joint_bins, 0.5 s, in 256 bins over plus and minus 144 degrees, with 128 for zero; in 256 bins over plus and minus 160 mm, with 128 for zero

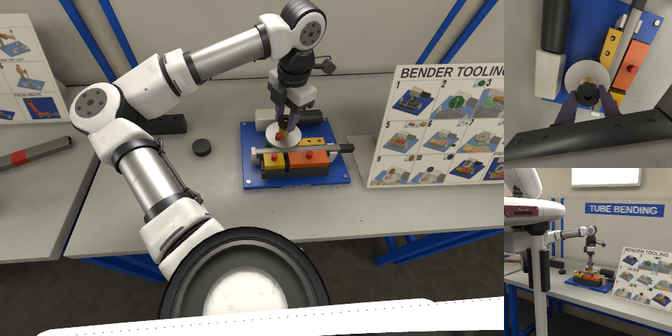R joints -42 96 73 116 77 103 164, 642 -119 123, -1 0 -100, -87 -49 1, 39. Torso joints 534. Base. Head -4 56. Camera 240 -5 513, 56 -4 -83, -7 -100 0

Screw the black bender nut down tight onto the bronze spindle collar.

128 128 128 128 128 128 128 115 128 128 128 128 128 128
